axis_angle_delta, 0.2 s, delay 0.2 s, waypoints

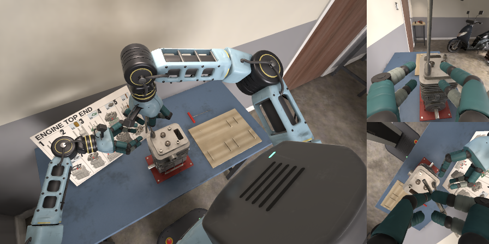R 427 19 424, -1 -1 -100, 80 60 -1, 0, tips 1 0 132, 19 12 106, -19 13 106, -19 -13 105. L 479 61 302, -14 -96 -25, -99 14 0, 40, tips 18 28 131, 19 -28 131, -19 -28 131, -19 28 131. Base. Camera 122 120 923, 43 -32 -84, -53 -85 6

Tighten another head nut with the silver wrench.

right position: 2.0 -1.5 2.4; rotation: 0.91 -0.17 0.37 0.5; thumb: 0.0 0.0 0.0; index: 0.0 0.0 0.0; middle: 0.0 0.0 0.0; ring: 0.0 0.0 0.0
left position: 0.0 -0.1 0.0; gripper: 4.0; index: 0.0 0.0 0.0; middle: 0.0 0.0 0.0; ring: 0.0 0.0 0.0
base: 0.0 0.0 0.0
